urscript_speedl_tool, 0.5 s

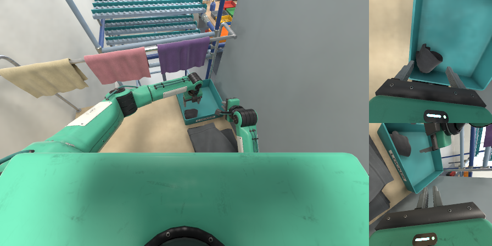R 223 567 415, -12 62 78, -9 -79 61, 13. L 49 685 512, -2 100 5, 96 0 28, 86. Base. Head 0 62. Camera 831, 0 88 47, 100 0 0

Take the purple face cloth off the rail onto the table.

speedl(in_tool([0.009, 0.027, -0.005, -0.01, 0.06, -0.04]), a=5) # right
rq_move(139) # right
speedl(in_tool([-0.020, -0.018, -0.028, -0.04, -0.01, -0.21]), a=5) # left
rq_move(139) # left
set_base([0.000, 0.000, 0.000])
set_head([0.00, 0.00])
